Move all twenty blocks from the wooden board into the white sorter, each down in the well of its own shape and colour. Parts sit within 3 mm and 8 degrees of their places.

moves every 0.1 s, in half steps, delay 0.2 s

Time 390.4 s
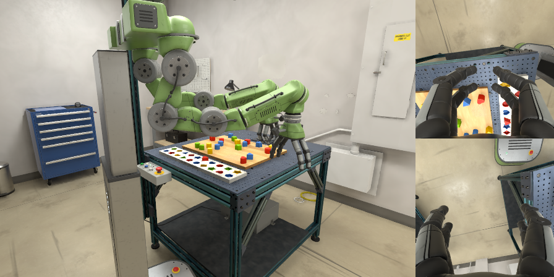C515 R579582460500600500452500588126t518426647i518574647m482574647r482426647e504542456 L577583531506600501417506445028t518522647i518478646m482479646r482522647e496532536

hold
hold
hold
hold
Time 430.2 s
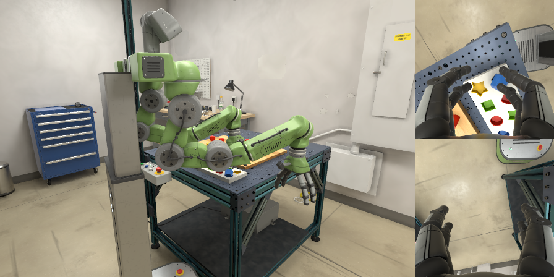C515 R582613456500600500453500588126t518426647i518574647m482574647r482426647e509573452 L538612530510599488402508481050t518533646i518467647m482467647r482533647e459577538

L503498502509572501500
L500498504507572500500
L499500506505574499500
L498500508505574499500
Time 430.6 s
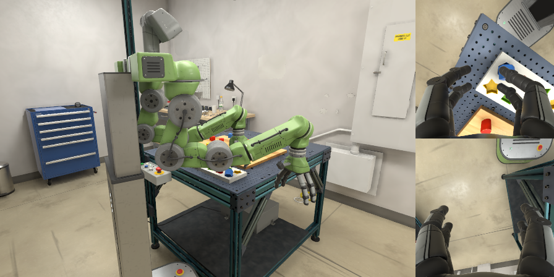C515 R582613456500600500453500588126t518426647i518574647m482574647r482426647e509573452 L539612530503600491406506534050t518533646i518467647m482467647r482533647e465576537

L497498510504572498500e507494500
L497498510503572499500e504492500
L495500511503574499500e503494502
L493500512502574501500e505496503
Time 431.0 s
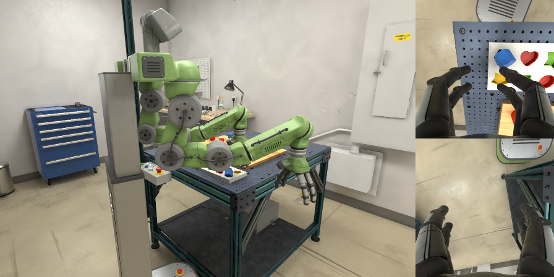C515 R582613456500600500453500588126t518426647i518574647m482574647r482426647e509573452 L539612532500600494443505582050t518533646i518467647m482467647r482533647e467575537

L492498514502572501500e505494503
Re502502501 L492498514503572502500e503490502
L491498511502574504500
L491498511502574504500
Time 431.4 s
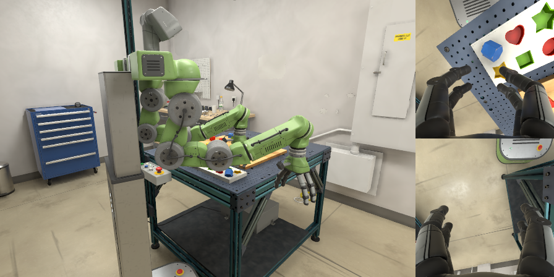C515 R582613456500600500453500588126t518426647i518574647m482574647r482426647e509573452 L538612534497600496494503600050t518533646i518467647m482467647r482533647e467574537

L490496513502572504500
L488496512505572503500
L487498511507574504500
L485498509509574505500
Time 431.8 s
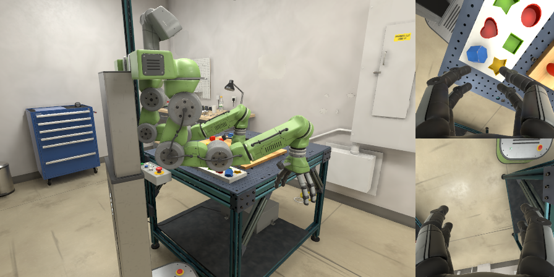C515 R582613456500600500453500588126t518426647i518574647m482574647r482426647e509573452 L537612537493600501546502589050t518533646i518467647m482467647r482533647e467572537

L485496509509574505500
L484498507510574503500
L482498506511572502500
L478498505511572502500
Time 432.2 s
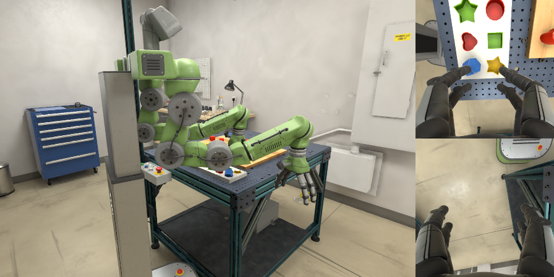C515 R582613456500600500453500588126t518426647i518574647m482574647r482426647e509573452 L534611539493599511586500552050t518533646i518467647m482467647r482533647e464572536

L475498503511572502500
L477498503512566500500
L480496502510554499500
L483498501505538499500
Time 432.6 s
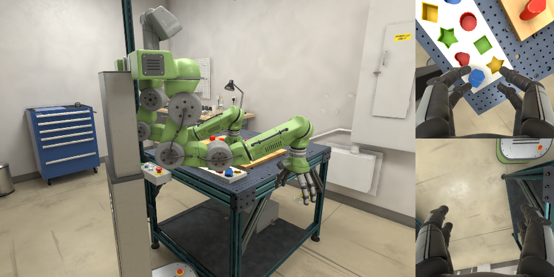C515 R582613456500600500453500588126t518426647i518574647m482574647r482426647e509573452 L530611540501598521600499501050t518533646i518467647m482467647r482533647e457579535

L488500500504524498500
hold
L497498501
hold
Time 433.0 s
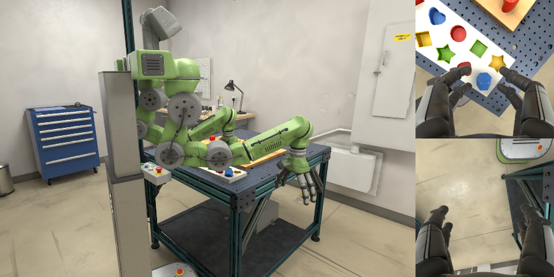C515 R582613456500600500453500588126t518426647i518574647m482574647r482426647e509573452 L528611540508597523597498476050t518533646i518467647m482467647r482533647e453583535

hold
hold
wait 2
L496504500501500498500
L494510499503500495500e490514501
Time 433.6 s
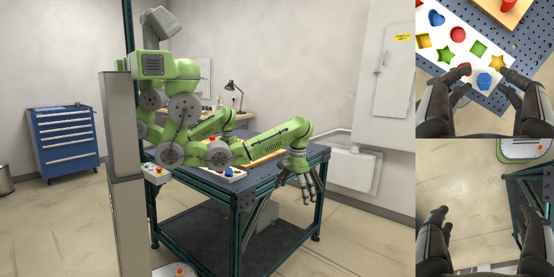C515 R582613456500600500453500588126t518426647i518574647m482574647r482426647e509573452 L528611540508597524597498476050t518533646i518467647m482467647r482533647e453583535

L495520497e487516502
L497528498e490512501
L498534499e490512501
L500536500e490510501
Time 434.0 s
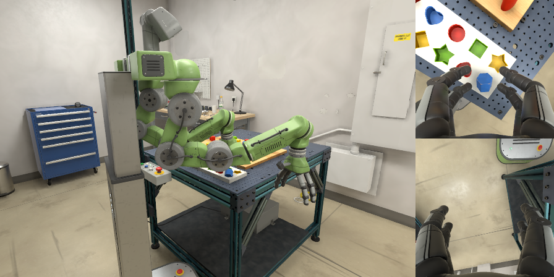C515 R582613456500600500453500588126t518426647i518574647m482574647r482426647e509573452 L527614540510596525597496476050t518533646i518467647m482467647r482533647e451585535

L500532500e492508502
R497498501 L498526499
L497518501
L498512499t500498500i500504500m500503500r500497500
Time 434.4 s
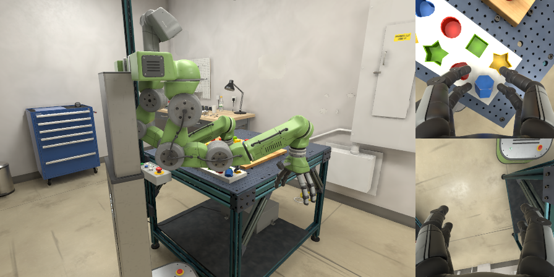C515 R582613456500600500453500588126t518426647i518574647m482574647r482426647e509573452 L527621540510596525597496476050t518533646i518467647m482467647r482533647e450587535

Lt500495500i500506500m500505500r500495500
L497502501r500495500
L497500501t500495500i500506500m500505500r500495500
Lt500495500m500505500r500495500
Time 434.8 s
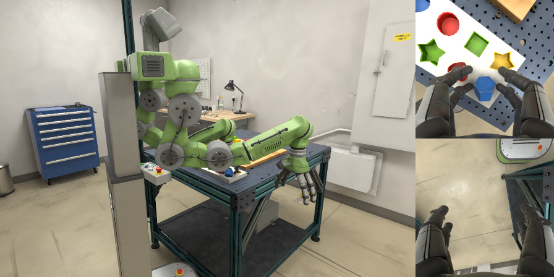C515 R582613456500600500453500588126t518426647i518574647m482574647r482426647e509573452 L527623540510596525597496476043t518530646i518471647m482470647r482530647e449588535

Lt500499500i500504499m500503500r500497499
Lt500496499i500508498m500507498r500492498
Lt500493498i500513496m500513496r500486496
Lt500491497i500513495m500515495r500485495
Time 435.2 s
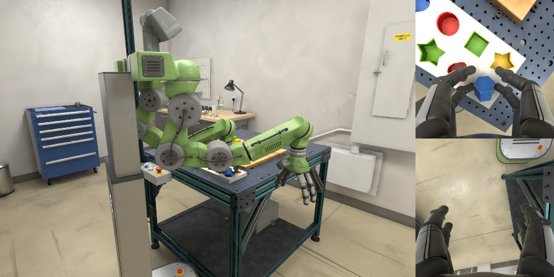C515 R582613456500600500453500588126t518426647i518574647m482574647r482426647e509573452 L527624540510596525597496476033t518526646i518477647m482473647r482527647e449589535

Lt500502501i500494501m500501500r500499500
Lt500505502i500489503m500500501
Lt500502502i500496504m500499501r500501501
Lt500493500
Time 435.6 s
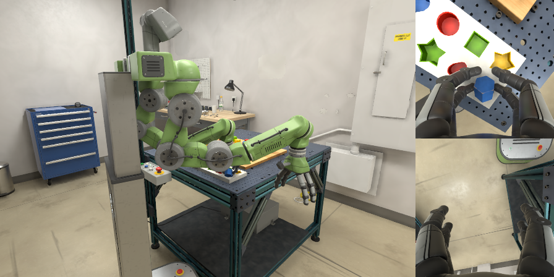C515 R582613456500600500453500588126t518426647i518574647m482574647r482426647e509573452 L527624540510596525597496476026t518523646i518481645m482474646r482525646e449589535

Lt500490500i500504500
Lt500496501i500506500
Lt500499500i500503499r500498499
Lt500499499i500506498m500507498r500493498
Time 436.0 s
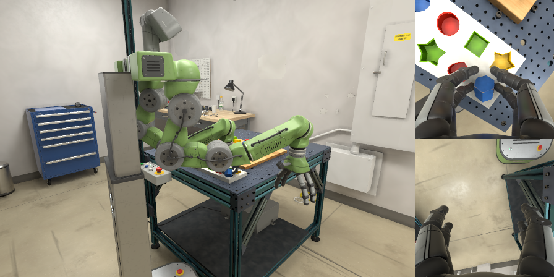C515 R582613456500600500453500588126t518426647i518574647m482574647r482426647e509573452 L527624540510596525597496476016t518515647i518483647m482474647r482526647e449589535

Lt500494497i500510496m500513497r500487497
Lt500491496i500514494m500518495r500482495
hold
Lr500483494
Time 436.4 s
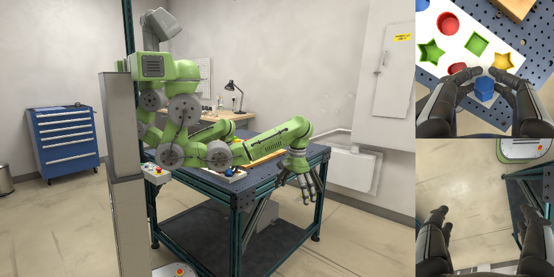C515 R582613456500600500453500588126t518426647i518574647m482574647r482426647e509573452 L527624540510596525597496476000t518510644i518493643m482476646r482524647e449589535

Li500503499m500516495
hold
hold
hold
Li500504498
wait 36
L497492501
L497486501
L498476499
L499470502
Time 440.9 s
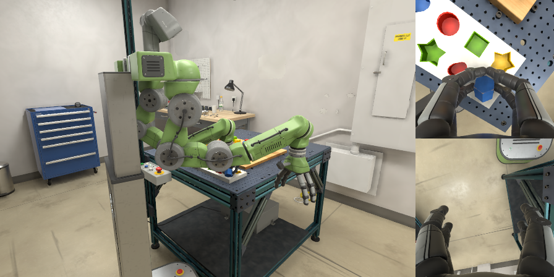C515 R582613456500600500453500588126t518426647i518574647m482574647r482426647e509573452 L527623540510596525597496476000t518509643i518496642m482476646r482524646e449588535

L501464503
L500464507503498499500
L507472519508494498500
L516480535513488498500
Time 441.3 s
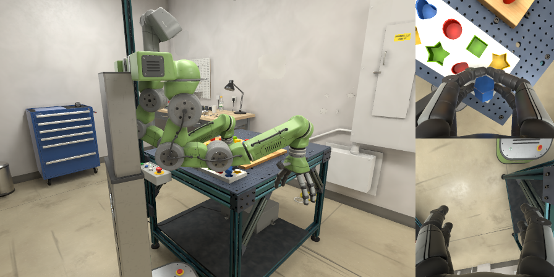C515 R582613456500600500453500588126t518426647i518574647m482574647r482426647e509573452 L528617540510596525597496476000t518509643i518496642m482476646r482524646e450585535

L523488554520480498500
L528492569528476496500
L527496575531474495500e537502501
L522496579532472498500
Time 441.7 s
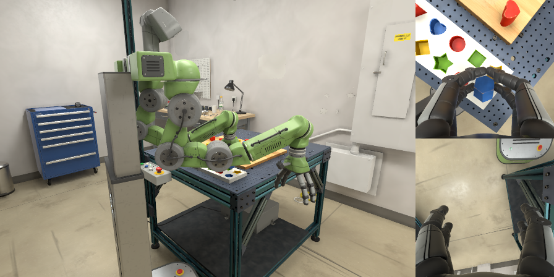C515 R582613456500600500453500588126t518426647i518574647m482574647r482426647e509573452 L531613547509593535599497484000t518509643i518496642m482476646r482524646e455583535

L515498579533470499500
L508498580534470502500
L502498578535470505500
L495500577535472505500
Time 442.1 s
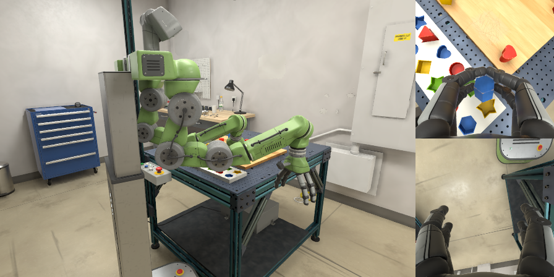C515 R582613456500600500453500588126t518426647i518574647m482574647r482426647e509573452 L536612564500583556600498504000t518509643i518496642m482476646r482524646e463583535

L487506579534472506500
L480508579533470508500
L474510578531470510500
L469512577532472513500
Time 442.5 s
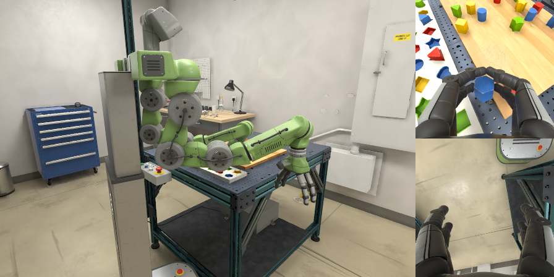C515 R582613456500600500453500588126t518426647i518574647m482574647r482426647e509573452 L535612582482567572597499525000t518509643i518496642m482476646r482524646e471584537

L463514576529472513500
L459514571527474514500
L463512557522480511500
L471512541515486509500
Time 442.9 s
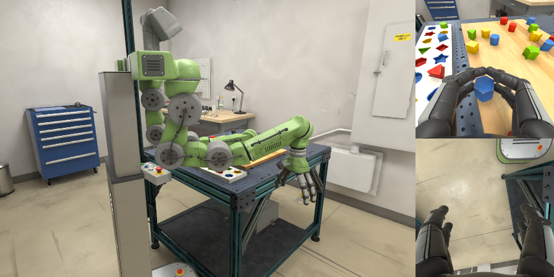C515 R582613456500600500453500588126t518426647i518574647m482574647r482426647e509573452 L529614598460548578589499545000t518509643i518496642m482476646r482524646e477585542

L479508522510490506500
L488504512
hold
hold
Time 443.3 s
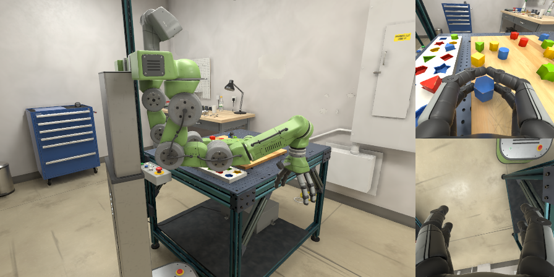C515 R582613456500600500453500588126t518426647i518574647m482574647r482426647e509573452 L523616608447535578583500556000t518509643i518496642m482476646r482524646e480586546

hold
hold
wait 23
L498504499502500501500
L498508499501500503500
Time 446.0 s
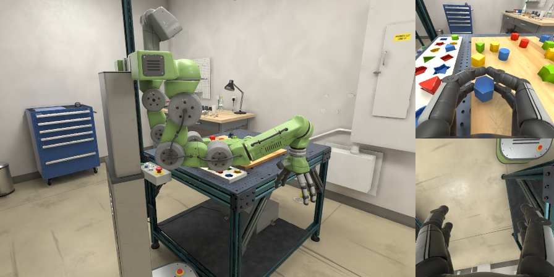C515 R582613456500600500453500588126t518426647i518574647m482574647r482426647e509573452 L522616608447534578583499556000t518509643i518496642m482476646r482524646e480586546

L498510499501500503500
L497510501501500503500
L497508501
L497506501i500503499
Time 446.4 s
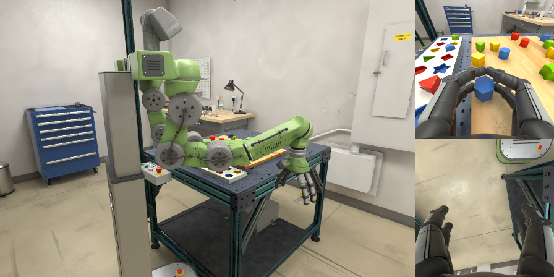C515 R582613456500600500453500588126t518426647i518574647m482574647r482426647e509573452 L522618608447533578583501556000t518509643i518496642m482476646r482524646e481586546

Lt500502500i500498500m500512496r500488496
Lt500510502i500487503m500505499r500496499
Lt500516503i500480504m500499500r500501500
Li500482504m500499500r500501500
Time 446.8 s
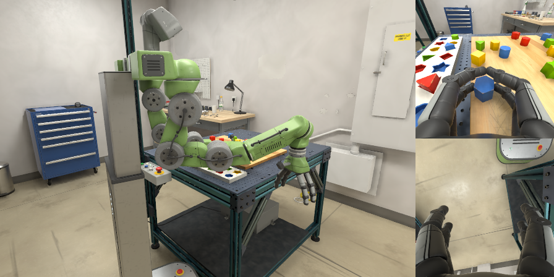C515 R582613456500600500453500588126t518426647i518574647m482574647r482426647e509573452 L522619608446532578583501556000t518510644i518495642m482476646r482524646e481586546

Lm500499500
hold
hold
Lt500503500i500497500m500497500r500503500
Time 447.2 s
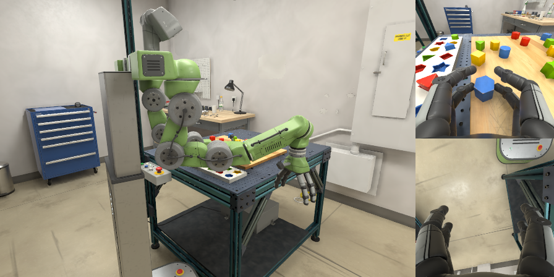C515 R582613456500600500453500588126t518426647i518574647m482574647r482426647e509573452 L522619608447532578583501556034t518525646i518475647m482474647r482526647e481586546

Lt500509500i500491500m500492500r500509500
Lt500509500i500491500m500492500r500509500
Li500493500m500494500
hold
Lt500501500r500501500
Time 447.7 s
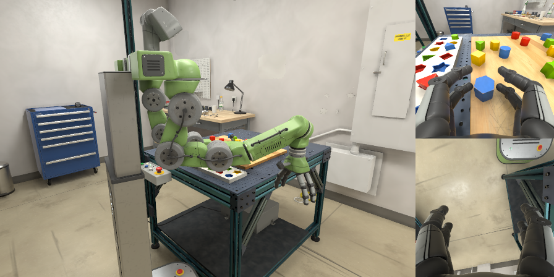C515 R582613456500600500453500588126t518426647i518574647m482574647r482426647e509573452 L522619608447532578583501556050t518533646i518467647m482467647r482534647e481586546

hold
L498490499
L498478499
L497462501499498497500
L496454502494494494500
